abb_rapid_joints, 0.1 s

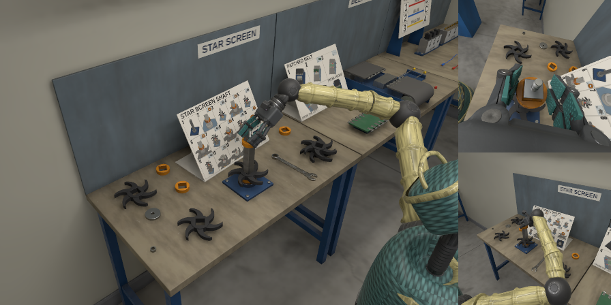R joints 138 65 63 103 135 58 -29, 733 -281 237, 37 67 -65, 87 -49 0, 56. Torso joints 329. Base. Camera 212 806 1062, 39 -70 -60, -87 -49 0
MoveAbsJ [137.7,65.0,63.1,102.9,134.9,57.8,-29.5], vmax, fine, tool0;
g_MoveTo 56.2;
Set_torso [328.6];
Set_base [0.0,0.0,0.0];

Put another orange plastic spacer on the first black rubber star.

MoveAbsJ [135.7,66.6,61.9,105.7,133.3,54.6,-30.2], vmax, fine, tool0;
g_MoveTo 46.7;
Set_base [0.1,0.0,0.0];
